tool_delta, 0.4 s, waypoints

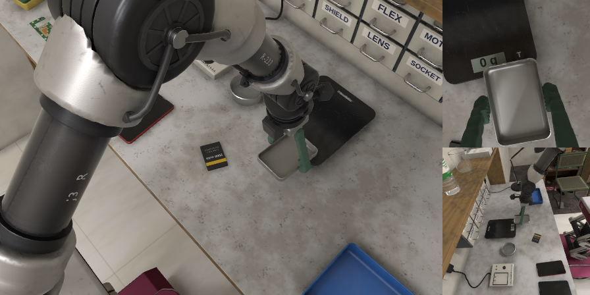R 138 737 469, 16 98 13, 64 0 -77, 74. Camera 808, 0 84 54, 100 0 0

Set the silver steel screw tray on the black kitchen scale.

R617473524500500498491
